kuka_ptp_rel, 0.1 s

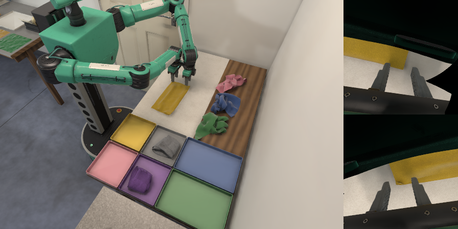R joints 83 -22 -103 65 -92 77 -88, 462 285 54, 0 1 -100, -7 -100 -1, 42. L joints 101 49 -124 104 90 -63 -126, 561 289 55, 0 0 -100, -1 100 0, 42. Torso joints 616. Base. Camera 894 -696 1013, -26 56 -79, 91 42 0

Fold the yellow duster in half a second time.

R: PTP_REL {A1 -1.15, A2 0.17, A3 0.73, A4 -0.08, A5 -1.49, A6 0.53, A7 -0.09}
L: PTP_REL {A1 -0.73, A2 -0.10, A3 0.34, A4 -0.21, A5 -0.49, A6 0.10, A7 0.17}
SET_torso({t1 4.2})
